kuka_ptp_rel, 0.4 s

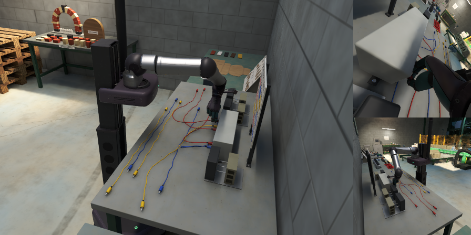R joints 0 87 58 76 97 -96 -7, 499 174 49, 0 0 -100, -19 -98 0, 8, tips 14 36 124, 24 59 126, 6 57 126, -10 43 56, -22 42 51. Torso joints 864. Base. Camera 400 -1215 855, -9 86 -51, 99 13 5

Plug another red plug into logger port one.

PTP_REL {A1 -0.77, A2 0.25, A3 -0.09, A4 -3.08, A5 -0.01, A6 -0.31, A7 -2.33}
GRIP(0.0)
